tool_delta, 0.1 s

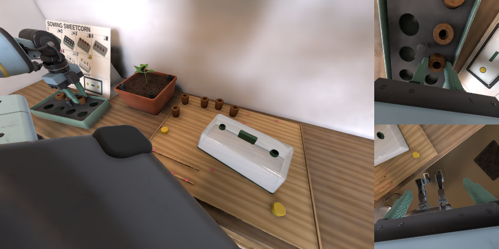R 239 139 -37, 0 100 0, 70 0 -72, 110. L -458 348 476, 0 100 0, 26 0 97, 35. Base. Head 46 48. Camera 410, 0 74 67, 100 0 0

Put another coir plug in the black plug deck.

R500500500 L500499505500500500496 B500500500
